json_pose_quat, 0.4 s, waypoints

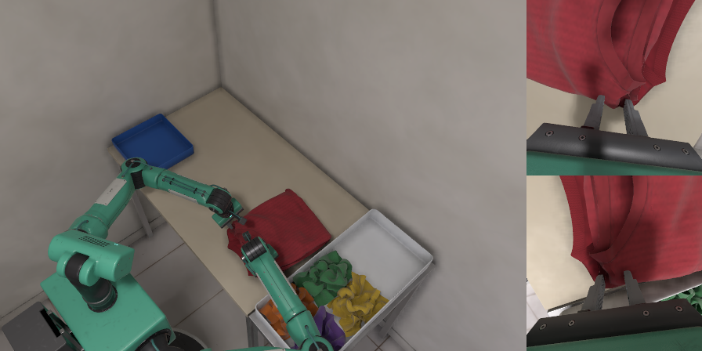R 553 -129 77, 26 -2 -97, 96 -7 26, 32. L 596 102 78, 26 -2 -97, -96 7 -26, 32. Base. Camera 52 -632 1543, 42 44 -79, 72 -69 0
{"right": {"position": [0.553, -0.129, 0.077], "rotation": [0.096, 0.726, 0.675, 0.089], "gripper": 0.032}, "left": {"position": [0.596, 0.102, 0.078], "rotation": [0.089, -0.676, 0.726, -0.095], "gripper": 0.032}, "base": [0.000, 0.000, 0.000]}

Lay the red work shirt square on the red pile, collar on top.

{"right": {"position": [0.552, -0.129, 0.061]}, "left": {"position": [0.595, 0.102, 0.062], "rotation": [0.091, -0.676, 0.725, -0.098]}}
